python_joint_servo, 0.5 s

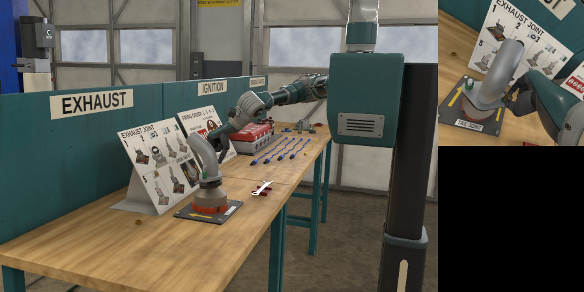R joints 75 60 -91 126 -141 69 -96, 497 -149 166, 2 10 -99, 99 -11 1, 2, tips 14 35 123, 16 60 125, 7 43 68, -9 40 60, -21 39 55. Torso joints 800. Base. Camera -4 1110 491, 36 -91 -20, -93 -37 2
arm.servo_j([1.316, 1.055, -1.594, 2.196, -2.460, 1.210, -1.678])
arm.gripper.move(0.002)
arm.move_thumb(0.014, 0.035, 0.123)
arm.move_index(0.016, 0.060, 0.125)
arm.move_middle(0.007, 0.043, 0.068)
arm.move_ring(-0.009, 0.040, 0.060)
arm.move_little(-0.021, 0.039, 0.055)
torso.move(0.800)
base.move(0.000, 0.000, 0.000)

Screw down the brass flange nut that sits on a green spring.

arm.servo_j([1.278, 0.825, -1.510, 2.108, -2.379, 1.767, -1.061])
arm.gripper.move(0.000)
arm.move_thumb(0.018, 0.049, 0.118)
arm.move_index(0.019, 0.044, 0.119)
arm.move_middle(0.007, 0.043, 0.064)
arm.move_ring(-0.010, 0.041, 0.056)
arm.move_little(-0.021, 0.040, 0.051)
